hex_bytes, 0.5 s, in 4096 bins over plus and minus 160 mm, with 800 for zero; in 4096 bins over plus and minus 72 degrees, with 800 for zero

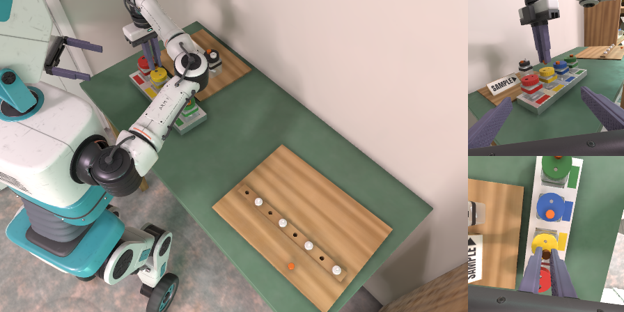R -267 859 913, 0 100 -1, -77 0 -64, 15. L -489 878 940, 97 21 -10, -10 0 -100, 128. Base. Camera 996, 0 84 54, 100 0 0

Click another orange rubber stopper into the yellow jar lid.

7937EF885800800800EEF800800800800800800000800800800
